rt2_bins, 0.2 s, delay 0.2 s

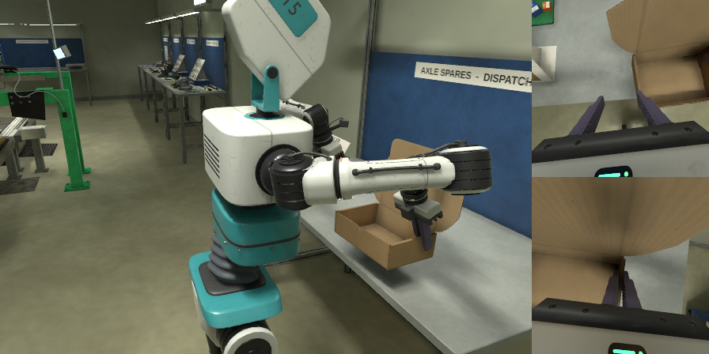R 521 -115 134, 37 3 -93, 10 -100 1, 9. L 393 183 228, 38 3 -93, 10 -100 0, 75. Base. Camera -249 -909 700, 32 89 -34, 94 -33 0

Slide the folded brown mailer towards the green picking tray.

0 128 128 128 128 128 127 255 128 128 128 128 128 128 105 132 128 113
